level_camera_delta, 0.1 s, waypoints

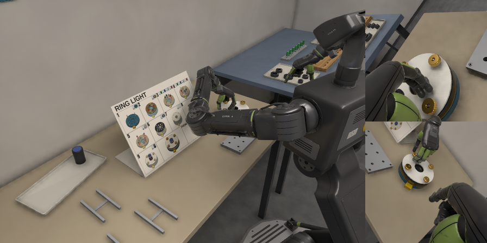R 526 574 1179, -1 100 -1, -98 -1 21, 72, tips 15 -12 123, 15 105 124, 7 44 75, -10 40 67, -21 39 59. L 194 710 1171, 0 100 0, -93 0 -36, 37, tips 15 -21 124, 24 -73 125, 6 -72 125, -10 -40 65, -22 -39 59. Base. Camera 1614, -1 55 83, 100 2 0

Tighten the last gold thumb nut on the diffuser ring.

R499500500501501500501t501500500i500500501m500500500r500500500l500500500 L500500500500478499501t500500500i500500500m500499500r500500500l500500500 B500499500
